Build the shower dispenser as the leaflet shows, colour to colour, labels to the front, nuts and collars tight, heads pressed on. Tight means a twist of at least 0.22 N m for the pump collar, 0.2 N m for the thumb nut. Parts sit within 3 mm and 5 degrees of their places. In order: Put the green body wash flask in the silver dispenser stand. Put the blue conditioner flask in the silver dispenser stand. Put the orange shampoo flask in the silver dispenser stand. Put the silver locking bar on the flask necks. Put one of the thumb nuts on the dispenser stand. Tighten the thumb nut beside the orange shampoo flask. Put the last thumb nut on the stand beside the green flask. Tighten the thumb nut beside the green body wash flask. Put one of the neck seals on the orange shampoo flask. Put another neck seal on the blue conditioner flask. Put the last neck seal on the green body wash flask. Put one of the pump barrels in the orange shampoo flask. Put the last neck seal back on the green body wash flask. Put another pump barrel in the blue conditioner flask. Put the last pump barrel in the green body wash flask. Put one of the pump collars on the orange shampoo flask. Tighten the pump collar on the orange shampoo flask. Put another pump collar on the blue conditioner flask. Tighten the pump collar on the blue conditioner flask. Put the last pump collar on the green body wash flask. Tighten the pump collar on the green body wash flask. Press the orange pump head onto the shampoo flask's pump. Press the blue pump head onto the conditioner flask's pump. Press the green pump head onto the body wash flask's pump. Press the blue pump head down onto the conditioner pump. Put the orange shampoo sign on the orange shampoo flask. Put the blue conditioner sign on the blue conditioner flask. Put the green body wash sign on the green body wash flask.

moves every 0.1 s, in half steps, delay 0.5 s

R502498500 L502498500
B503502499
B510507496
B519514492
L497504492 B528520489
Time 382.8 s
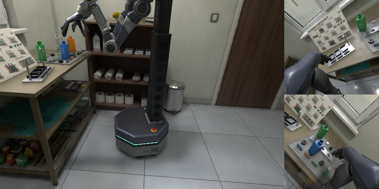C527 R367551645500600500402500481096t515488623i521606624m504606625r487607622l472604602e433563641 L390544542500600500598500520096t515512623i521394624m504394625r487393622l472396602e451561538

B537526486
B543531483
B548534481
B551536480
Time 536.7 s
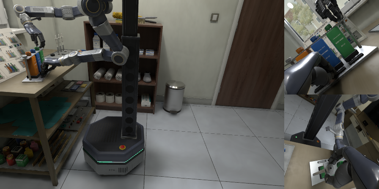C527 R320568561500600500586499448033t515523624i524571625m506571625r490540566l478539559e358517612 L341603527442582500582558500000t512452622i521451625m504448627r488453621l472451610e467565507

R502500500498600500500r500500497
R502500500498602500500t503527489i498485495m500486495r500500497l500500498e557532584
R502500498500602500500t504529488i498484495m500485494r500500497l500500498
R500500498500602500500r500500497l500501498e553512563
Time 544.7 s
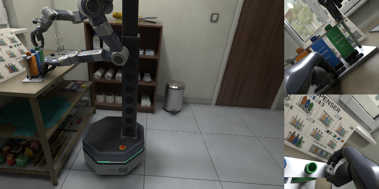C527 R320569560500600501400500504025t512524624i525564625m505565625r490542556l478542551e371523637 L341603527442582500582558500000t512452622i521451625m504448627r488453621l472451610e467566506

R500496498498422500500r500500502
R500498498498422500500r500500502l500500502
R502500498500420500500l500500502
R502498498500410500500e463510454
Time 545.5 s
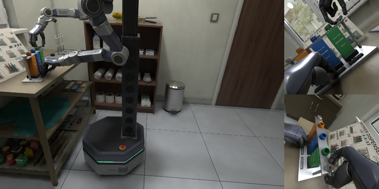C527 R320569560500600500469500405037t515521624i524572625m506572625r490540565l479539558e375520643 L341603527442582500582558500000t512452622i521451625m504448627r488453621l472451610e467566506

R502498498502404500500
R502498498502442500500e473480432
R500498500502480502500
hold
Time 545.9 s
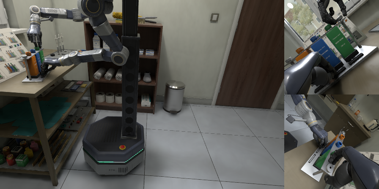C527 R320569560500600500542500409036t515521624i524572625m506572625r490540566l478539560e364518627 L341603527442582500582558500000t512452622i521451625m504448627r488453621l472451610e467566506

R502500502
Rt500504500i500496500m500497500
R502500500500502500500t500511500i500488500m500489500
R502500500500504500500t500511500
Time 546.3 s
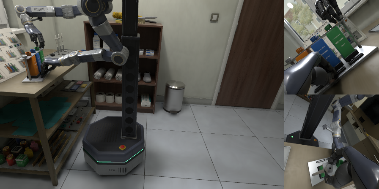C527 R320569560500600500583499445037t515521624i524572625m506572625r490540566l478539560e358514614 L341603527442582501582558500000t512452622i521451625m504448627r488453621l472451610e467566506

R502500500500510500500t500503500i500498500m500499500l501500499
R502500500500522500500t501512497i499495498m500496498r500500498l501500498
R500502500500554500500t503522492i498490496m499491496r500500497l501500497e520510554
R500502500500586500500t504527489i498487495m499488495
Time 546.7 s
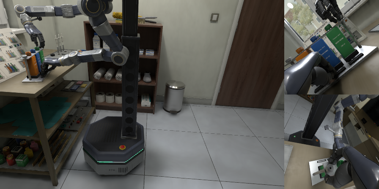C527 R320569560500600500584500445033t515522624i524570625m506571625r490540566l478539560e358514614 L341603527442582500582558500000t512452622i521451625m504448627r488453621l472451610e467566506

R502500500500600500500i498487495r500500497l501500497
R504498500500602500500t505529488i497482494m500487495r500500497e556514589
R504498498500600502500l500500498
R502498498500598502500t505529488r500500497l500500498e547486565
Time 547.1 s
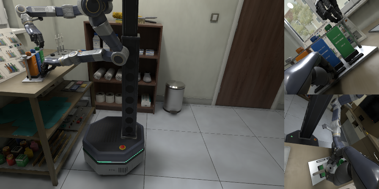C527 R320569560500600500575500434019t514530624i524564625m506564624r490540565l479539559e360515620 L341603527442582501582558500000t512452622i521451625m504448627r488453621l472451610e467566506

R502498498498588502500m500489495l500500498
R502500498498578500500t505527489i498484495m500490496r500501497l500501498
R502500498498574500500t505526490i498485495m500491496l500501498
R502500498500572500500t505524491i498486495m500492496e501476506
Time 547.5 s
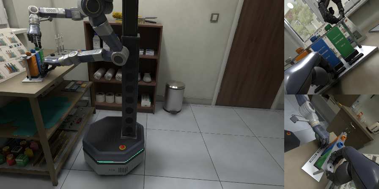C527 R320569561500600501510501400016t514532623i524564625m506562624r490540561l480539555e371518639 L341603527442582500582558500000t512452622i521451625m504448627r488453621l472451610e467565506

R502500498500572500500t504523492i497487496m500492497r499501499l500501499
R502500498502574500500t504521493i498488496m500493497l500501499
R500500498502580500500r499501499
R500500498500588500500t505520493m499493497r500501499l500501499
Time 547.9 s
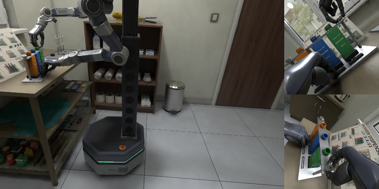C527 R320569561500600500448500415016t514531624i524563625m506561624r491540558l479540553e377512647 L341603527442582500582558500000t512452621i521451625m504448627r488453621l472451610e467566506

R500500498500596500500i497489496m499494497e453520433
R498502498502602500500r500502499
R498500498502604500500t506522492i497488496m500493497e448516405
R498500498502600500500t506525491i498488496
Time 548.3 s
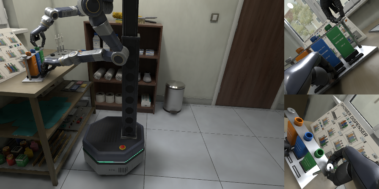C527 R320569561500600500411500455016t514531624i524563625m506562624r490541557l478541552e374512644 L341603527442582500582558500000t512452621i521451625m504448627r488453621l472451610e467566506

R498500500504566500500t506527489i498487495m500492497
R498500500t507528489
R498500500502506500500
hold
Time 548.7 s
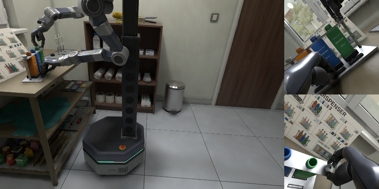C527 R320569561500600499403500526016t514530624i523562625m506561624r490543556l478542551e364516628 L342603527442582500582558500000t512452621i521451625m504448627r488453621l472451610e467566506

Rt507526490i498487496
Rt506521493i498490497m500494498
R498500500502496498500t502508498i499496499m500498499
R498500500502488500500t500499500i500501500m500501500
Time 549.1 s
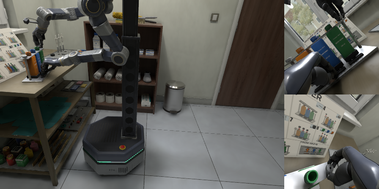C527 R321569560500600500420500560016t513530624i523562625m506561624r490543556l478542551e361518620 L342603527442582500582558500000t512452621i521451625m504448627r488453621l472451610e467566506

R498500500500456500500t500498500i500502500m500502500e514488541
R498500500500420498500t500498500i500504500m500504500
R502500502502402498500t500498500i500505500m500504500e541478584
R502500502502398500500t501493500i500507500m500508501r500499502l500499501
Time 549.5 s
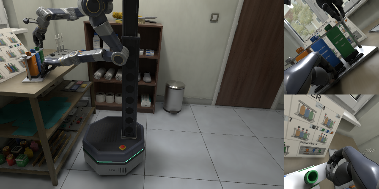C527 R320569560500600500419500559017t513530624i523563625m506561624r490543556l478542551e361518620 L341603527442582500582558500000t512452621i521451625m504447627r488453621l472451610e467566506

R502500502500402500500t502493500i500506500m500507501r500498506l501498505e550480575
R502500500500408500500t502496500m501506501r500498504l500498504e540468558
R502500500500416500500r500499507l501499506e526464535
R500498500500424498500r500499505
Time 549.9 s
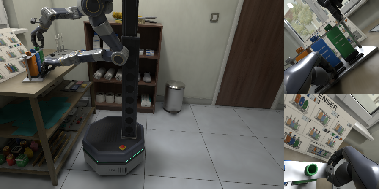C527 R320569560500600500401500512025t513526624i523566625m506565624r490543556l478542551e366515633 L341603527442582500582558500000t512452621i521451625m504448627r488453621l472451610e467566506

R498498500500428500500r500499505l501499504
R498498500498430500500r500500502l500500502
R500498500498430500500r500500501l500500501
R502498498500428500500e488530481
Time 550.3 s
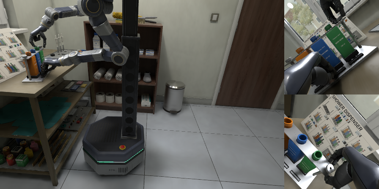C527 R320570560500600501416500446037t515520624i523572625m506572625r490541561l478540555e375509645 L341603527442582500582558500000t512452621i521451625m504448627r488453621l472451610e467566506

R502500498500420500500e474522467
R502500498500410500500
R502500498500402500500e450510431
R504500498500398500500
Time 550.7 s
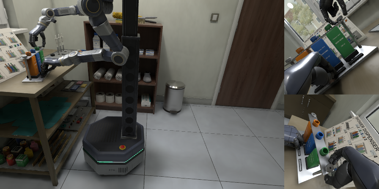C527 R320569561500600500456500410037t515520624i523572625m507573625r490540566l479539559e376512646 L341603527442582500582558500000t512452621i521451625m504448627r488453621l472451610e467566506

R502498500500398500500
R504498500502400500500e449476399
R502498498502428500500
R500498498502470500500
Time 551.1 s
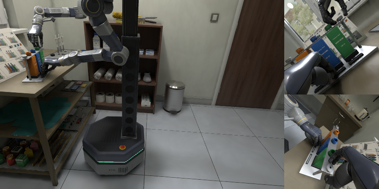C527 R320569560500600500520500402037t515520624i523572625m507573625r490540566l479539559e368516636 L341603527442582500582558500000t512452622i521451625m504448627r488453621l472451610e467566506

R502500502
R502498502502500502500
hold
Rt500501500m500498500
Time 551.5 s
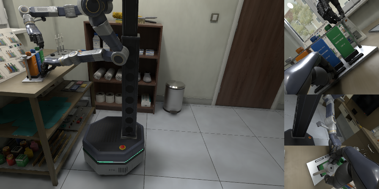C527 R320569560500600499578499437037t515520624i523572625m507573625r490540566l479539559e359513617 L341603527442582500582558500000t512452622i521451625m504448627r488453621l472451610e467566506

Rt500510500i500491500m500490500
R500498498500504500500t500511500i500489500m500488500
R500498498500508500500t500510500m500495500
R502498498500516500500t500503500m500499500
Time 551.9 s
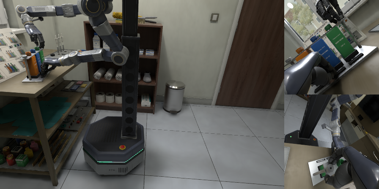C527 R320569560500600500579500439037t515520624i523572625m507573625r490540566l479539559e358512616 L341603527442582500582558500000t512452621i521451625m504448627r488453621l472451610e467566506

R502500500500544502500t501507498i500497499m499495498
R502500500500578502500t502518494i499492497m499490496r500500497l500500498e534516579
R500500500500596500500l501500497
R500500500498602500500t503519493i498490497m500491496r500500497e554504589
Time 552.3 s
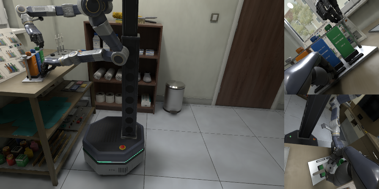C527 R320569560500600500577500437020t515529624i524564626m507564626r490540566l479539559e358512617 L341603527442582500582558500000t512452621i521451625m504448627r488453621l472451610e467566506

R502500498498602500500t503521493i498489497m500490496r500500497l501501497
R502500498500600500500t503521492i498488496r500500497e543472562
R500498496498588500500t503524491i498487496m499489495l500500498e526448541
R500500498498572500500t504527489i497486495m499488494r500500497l500500498
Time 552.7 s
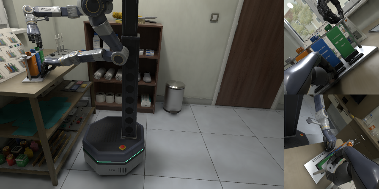C527 R320569560500600501537501407017t515531624i524563625m506562625r490540564l479539558e365515631 L341603527442582500582558500000t512452621i521451625m504447627r488453621l472451610e467565506

R500500498500564500500i497487495m500488495l500500498e503432506
R500500496500562500500t503526490i498488496m500490496r500501497l500501498
R500500496500560500500t503525491l500501498e488440483
R500500496500560500500t503524491i498489496
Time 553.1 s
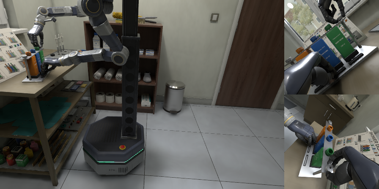C527 R320569560500600501465501406016t515531624i524563625m506561625r490540561l479540555e374509645 L341603527442582500582558500000t512452621i521451625m504447627r488453621l472451610e467565506

R500500496500562500500t503522491m500491496r500501499l500501499
R500500496500572500500t503521493i498491497m500492497
R500500496500586502500r499501499
R498500496500596502500t504523492i499490497r499501499e453522435
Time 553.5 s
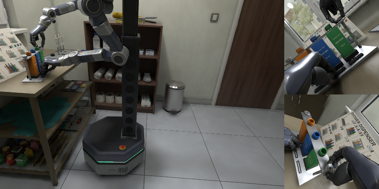C527 R320569560500600500426501432016t514530624i524562625m506561625r490541557l479541552e374495645 L341603527442582500582558500000t512452621i521451625m504447627r488453621l472451610e467566506

R498500496500602500500m500491496
R498500496502604500500e452524409
R498500498502604500500
R500498498502578500500t506522492i498493497m500492496r500501500e472518429
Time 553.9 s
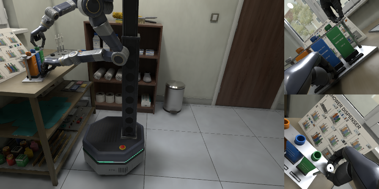C527 R320569560500600500402500480017t514530624i523562625m506561625r490542557l478542551e369496638 L341603527442582500582558500000t512452621i521451625m504447627r488453621l472451610e467566506

R500500498502536500500
hold
Rt507523492
Rt507524491i498491497m500490496
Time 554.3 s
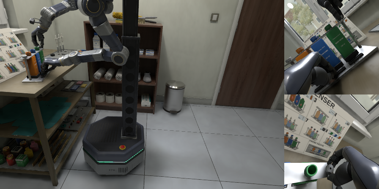C527 R320569560500600499416500554016t512529624i524561624m506561625r490542556l478542551e359502621 L342603527442582500582558500000t512452621i521451625m504447627r488453621l472451610e467566506

R498498498500500498500t503512497i499495499m500495499
R498498498500496498500t499500500i501500500m500501500
R498498498500470500500t500498500i500501500m500502500
R500500498500436500500t500498500i500503500m500503500
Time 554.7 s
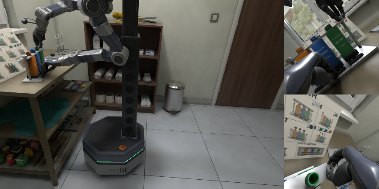C527 R320569560499600500425499566016t513530624i523561624m506561624r490543556l478542551e357502616 L342603527442582500582558500000t512452621i521451625m504447627r488453621l472451610e467566506

R502500500502416498500t501497500i500505500m500503500e530478571
R504500502502410498500t501494500i500508501m500508500r500499502l500499502
R502500502500408500500t502494500i500507501m500508500r500498504l501498503e544482578
R502500500500408500500t502496500r500498507l501498505
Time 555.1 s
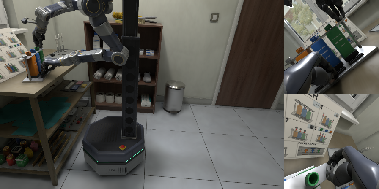C527 R320569560499600500419499558020t512527624i524562624m506563625r490543556l478542551e358502619 L341603527442582500582558500000t512452621i521451625m504447627r488453621l472451610e467566506

R502498500500416498500i500503500r500500504l500499503e540482554
R502500500498428498500t501500500r500500504e527466529
R502498500498436500500l500500502
R500496500498458500500r500500502
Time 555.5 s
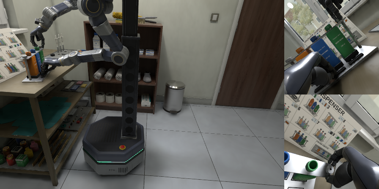C527 R320569560500600501400500495033t513522624i523570625m506570625r490542558l478541553e366497635 L341603527442582500582558500000t512452621i521451625m504447627r488453621l472451610e467565506

R498498500498484500500r500500502
R500498498l501500502
Rr500499501
Rr500499501
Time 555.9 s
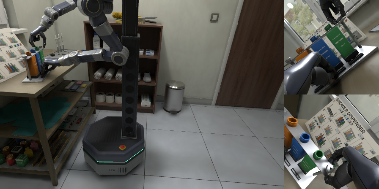C527 R320569560500600501419500442037t515520624i524572625m506572625r490541564l478540556e372491642 L341603527442582500582558500000t512452622i521451625m504447627r488453621l472451610e467566506

hold
R502500498
Re503540510
Re508576517
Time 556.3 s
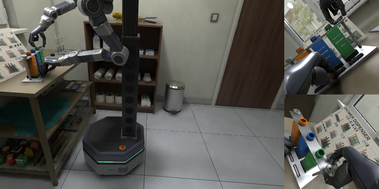C527 R320569560500600500423500436037t515520624i524572625m506572625r490540566l479539559e373492643 L341603527442582500582558500000t512452621i521451625m504447627r488453621l472451610e467566506

Re514588517
Re515592508
Re516592500
Re515588490
Re516586484
Re516582476
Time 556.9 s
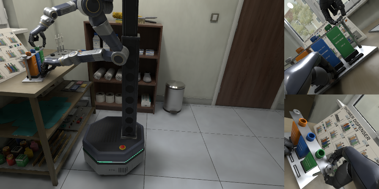C527 R320569560500600500423500436037t515520624i524572625m506572625r490540566l479539559e375505646 L341603527442582500582558500000t512452621i521451625m504447627r488453621l472451610e467566506

Re517580470
Re516576464
Re518572458
R502498498e517568454
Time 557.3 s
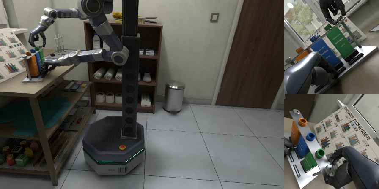C527 R320569560500600500423500436037t515520624i524572625m506572625r490540566l479539559e379524645 L341603527442582500582558500000t512452621i521451625m504447627r488453621l472451610e467566506

Re514550460
R502500500
hold
hold
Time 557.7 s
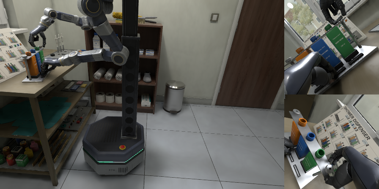C527 R320569560500600499423500436037t515520624i524572625m506572625r490540566l479539559e383542638 L341603527442582500582558500000t512452621i521451625m504447627r488453621l472451610e467565506

hold
R504498498500502500500t500504500i500495500m500496500
R504498498500504500500t500511500i500489500m500489500
R504498498500510500500t500511500i500489500m500489500
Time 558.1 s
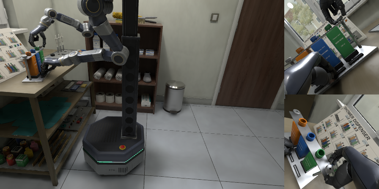C527 R320569560500600500423500436037t515520624i524572625m506572625r490540566l479539559e385548633 L341603527442582500582558500000t512452621i521451625m504447627r488453621l472451610e467565506

R502498498500520500500t500502500i500499500m500499500
R502498498502548500500t501511497i499497498m500497498r500500498l500500499
R502500500502574500500t503523491i498491496m500492495r500500497l500500497
R502498498500586502500t504531488i498486495m499487494
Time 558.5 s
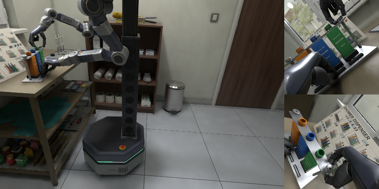C527 R320569560500600500422500437029t515524624i524568625m506568625r490540566l479539559e385548633 L341603527442582500582558500000t512452621i521451625m504447627r488453621l472451610e467565506

R500498498500590502500t504528488r500500497
R500498498500592502500t504529488i498484495m499487495r500500497l501501498e459496438
R500498500502588500500t505529488l501501498
R498498500502564500500r500500497l501501498
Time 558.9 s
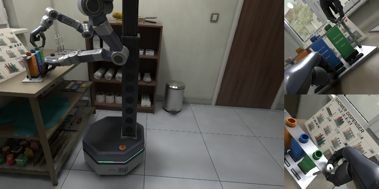C527 R320569560501600500406501467018t514530623i523563624m506563624r490540565l479539558e384550628 L341603527442582500582558500000t512452621i521451625m504447627r488453621l472451610e467565506

R500498500502542500500l500500498
R500498500500532502500t505529488i498486495r500501497l500500498
R500498500500530500500t505527489m501489495l500500498
R500498496500528500500i498487496m501490496r500501498l500501498e476476486
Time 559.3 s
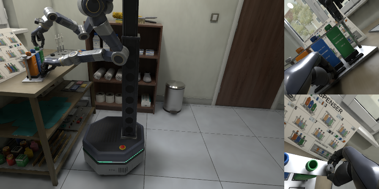C527 R321569560500600500406500533016t514531623i524562625m505562624r490540561l479540555e377551615 L341603527442582500582558500000t512452621i521451625m504447627r488453621l472451610e467566506

R499498494500526500500t505525490r500501498e446422522
R500498500500518500500t506524491i498488496e451420531
R500500502t507523492r500501499
Rt506523492i498489496m499490496r499501499
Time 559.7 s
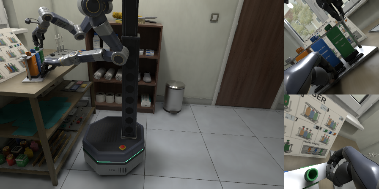C527 R321569560500600500419500558016t514531623i524562625m505562624r490541558l479540553e374550608 L341603527442582500582558500000t512452621i521451625m504447627r488453621l472451610e467566506

Rt506522492i497490496m499491496r499502499
Rt505518494i498492497m499493497r500501500
R500500500500496500500t502507498i499497499m500497499
R500500500500488500500t499500500i501500500m501501500r501499500
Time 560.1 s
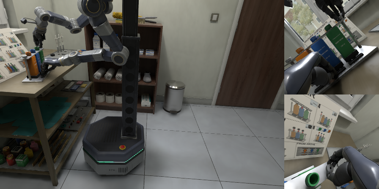C527 R320569560499600500427500569016t513531623i524562625m507562624r490542556l478541551e366539612 L341603527442582500582558500000t512452621i521451625m504447627r488453621l472451610e467566506

R500500500500454500500t499498500i501502500m501503500r500499500e511492543
R500500498500416498500t499498500i501503500m501504500
R502500500500398500500t500497500i500504500m500504500
R502500502500394500500t501493500i500508501m500507501r500498503l501498502e548492593
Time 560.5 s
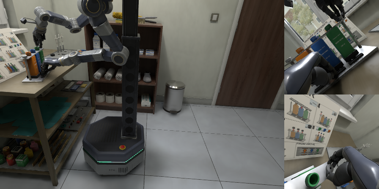C527 R320569560500600500427500568017t514530624i524562625m506562624r490543556l478541551e366538612 L341603527442582500582558500000t512452621i521451625m504447627r488453621l472451610e467566506

R502500500500394500500i499507500r500499506l500498505
R502498498500396500500t501496500m500505500r500500505l500498505e542480570
R504498498498402500500i499502500m500502500r500500503e528470555
R502498500498408500500r500500502e514464541
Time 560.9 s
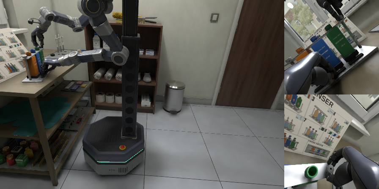C527 R320569560500600500402500522024t513526624i525565625m507566624r490542556l478541551e372538626 L341603527442582501582558500000t512452621i521451625m504447627r488453621l472451610e467566506

R502498500498412500500r500500502l501500502
R500496498498412500500r500500502
R500498498498410500500r500500502
R502498498498408498500r500500502l500500502
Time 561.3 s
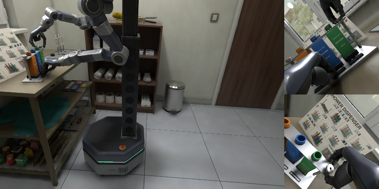C527 R320569560500600501415501447036t514521624i524572625m507572625r490541562l478539556e379533641 L341603527442582500582558500000t512452621i521451625m504447627r488453621l472451610e467565506

R502498498500404500500
R502498498500398500500e443472438
R502498498500396500500r500499501
R502498498500396500500e439452414
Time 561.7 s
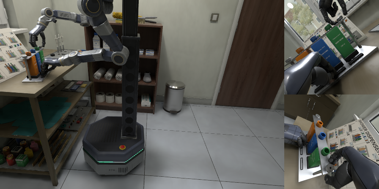C527 R320569560500600501467501406037t514521624i523572625m507573625r490541564l479539558e378529641 L341603527442582500582558500000t512452621i521451625m504447627r488453621l472451610e467565506

R504500496500402500500t501500501
R502498498500440500500m500501500
R502498500500478500500
R502500502
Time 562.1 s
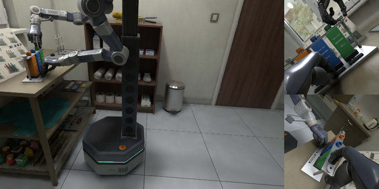C527 R320569560500600500541500409036t514521624i523572625m507572625r490541566l479539560e366524628 L341603527442582500582558500000t512452621i521451625m504447627r488453621l472451610e467565506

hold
Rt500506500i500496500m500496500
R500500500502502502500t500512500i500488500m500488500
R500500500502506502500
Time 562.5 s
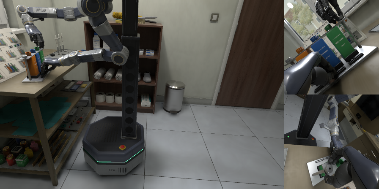C527 R321569560500600499578499437037t515521625i523572625m507573625r490540566l479539560e359518616 L341603527442582501582558500000t512452622i521451625m504447627r488453621l472451610e467565506

R500500502500512500500t500509498i500496499m500497499r500500499l500500499
R502500500500522500500t502519493i499493497m499495497r500500497l500500498
R500500500500556500500t503529488i498488495m499490495l501500497e526516554
R502500500500590500500t504528488i498486495m499488495r500500497
